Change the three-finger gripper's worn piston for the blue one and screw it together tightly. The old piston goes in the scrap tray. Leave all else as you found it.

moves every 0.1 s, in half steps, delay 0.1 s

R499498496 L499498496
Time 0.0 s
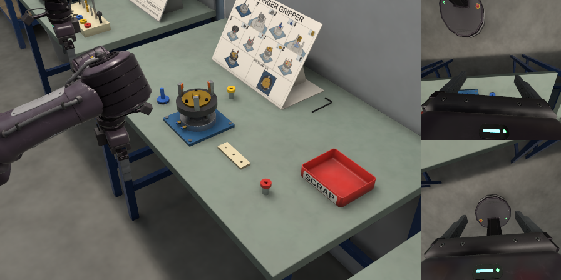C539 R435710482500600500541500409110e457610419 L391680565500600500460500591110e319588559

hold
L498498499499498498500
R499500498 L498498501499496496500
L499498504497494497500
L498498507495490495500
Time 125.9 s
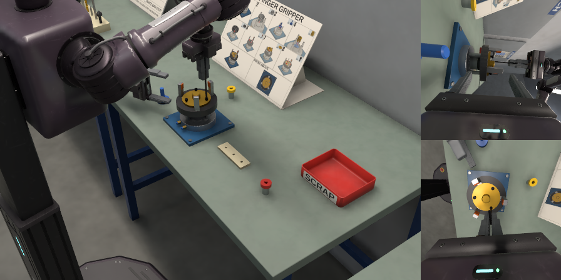C539 R488697564500600500587500549005e503604495 L458716579589500454500400500085e349654618

R506498500500616500500e499504504
R506498498500618500500e499502502
R505500496500608500500
R503502495500566500500
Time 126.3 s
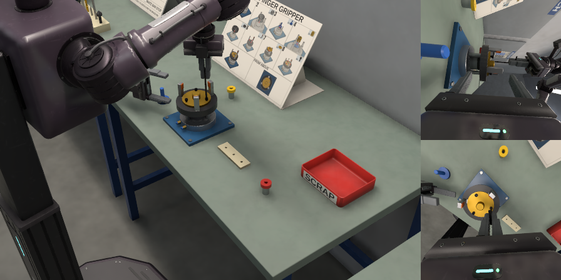C539 R489697565500600500594500466005e503605495 L458716579589500454500400500085e349654618

R501504496500524500500
R501506496
R499508496
hold
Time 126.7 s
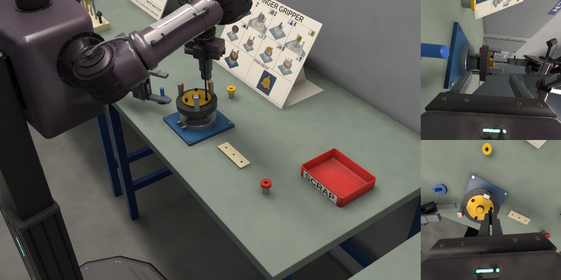C539 R489699565500600500590500456005e504607495 L458716579589500454500400500085e349654618

hold
R497500497501450502500e493486504
R493500498501402502500
R493500496502384499500e484474509
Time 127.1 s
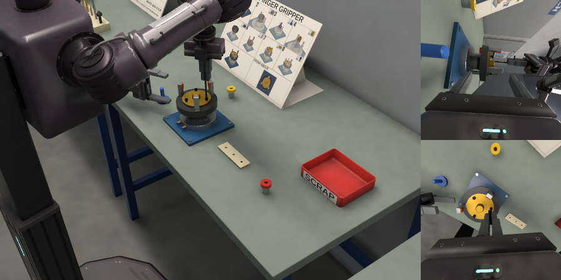C539 R489699565499600500600501491005e503604495 L458716579589500454500400500085e349654618

R493500496502384499500
R494500493500384500500
R494500493500384500500e481472507
R495500491500384500500e479468506
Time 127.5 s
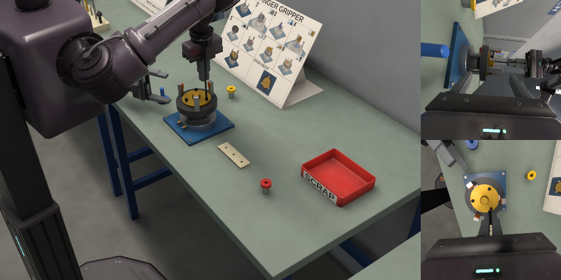C539 R487699564499600500570500572005e499598496 L458716579589500454500400500085e349654618

R497500490501384498500e479472506
R499502490502384499500
R502502491500384500500e492490502
R502502491499384498500e497496503
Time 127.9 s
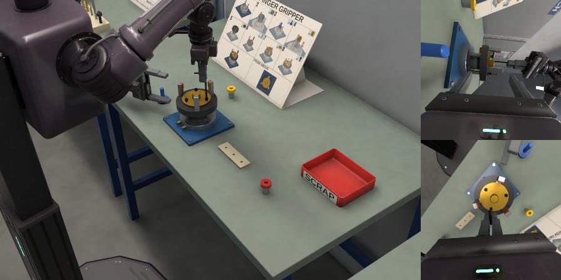C539 R487699563499600500489500599005e496593496 L458716579589500454500400500085e349654618

R504502491501384498500e498498501
R506500492502384499500e503502497
R507500494500384500500e498498501
R507500496500384500500e497498503
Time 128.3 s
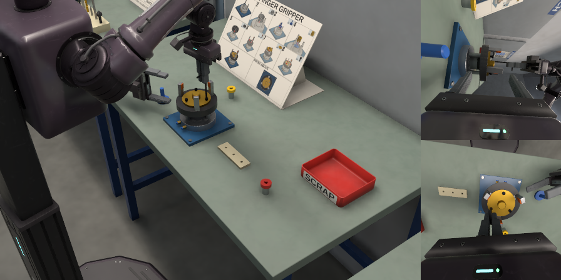C539 R488699561499600500416500554005e496592495 L458716579589500454500400500085e349654618

R507500496502384499500e497496503
R508500498502384499500e501502502
R506502500502382499500e503506503
R506500500502382499500e505510503
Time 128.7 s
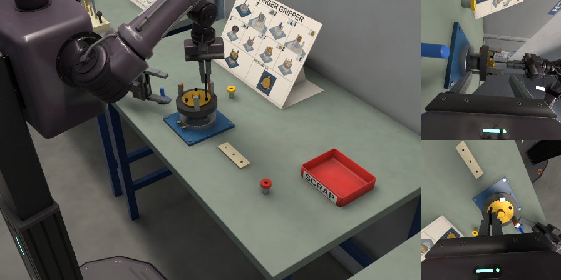C539 R489699561500600500405499469005e496591495 L458716579589500454500400500085e349654618

R505500503502384499500e507512504
R503500503502384499500e507514504
R503500503502384499500e506514507
R501500504500384500500
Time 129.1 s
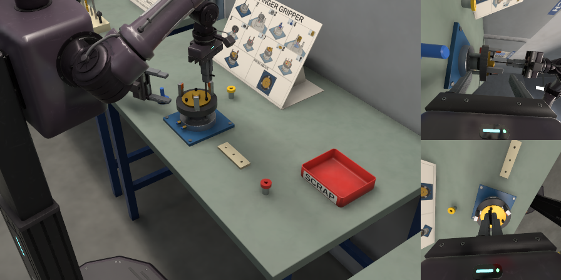C539 R490699562500600500464500407005e497593495 L458716579589500454500400500085e349654618

R499500504501392502500
R499494502500434500500
R498488499502486499500
R498488494502546499500
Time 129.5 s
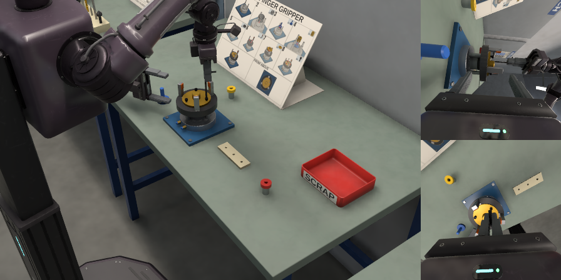C539 R490698563500600500512500401005e494590496 L458716579589500454500400500085e349654618

R500494492501592502500
R501498489501612502500
R499498490500616500500
R495500491500616500500
